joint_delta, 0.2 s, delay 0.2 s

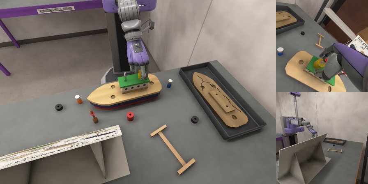R joints 2 85 32 9 -49 -13, 671 15 148, 1 1 -100, 99 14 1, 44, tips 15 18 122, 24 77 123, 6 77 123, -8 30 72, -18 31 64. Torso joints 709. Base. Camera 1102 -80 574, -61 11 -79, 17 99 1

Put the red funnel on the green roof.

R500536499496464507500t500500500i500500501m500500500r500502506l500500504 B500500500
